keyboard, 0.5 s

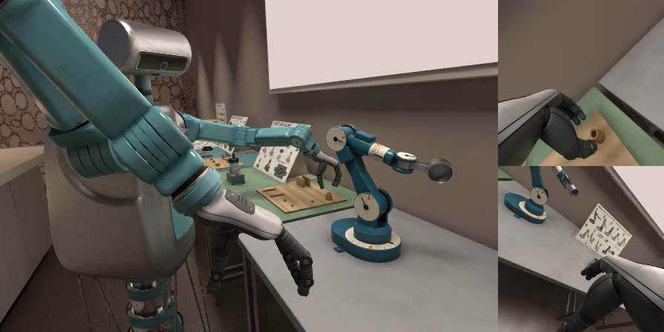R -7 241 341, 0 100 0, 100 0 -2, 96, tips 15 -12 123, 21 106 124, 4 106 125. L 280 345 1063, 0 100 0, -95 0 -31, 41, tips 15 -19 124, 21 -75 126, 4 -75 126. Base. Camera 1264, -2 23 97, 100 7 0

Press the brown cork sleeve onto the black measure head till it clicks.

L> d1 f16 s1 x2 thumb 1 -1 0 index 0 1 0 middle 0 1 0
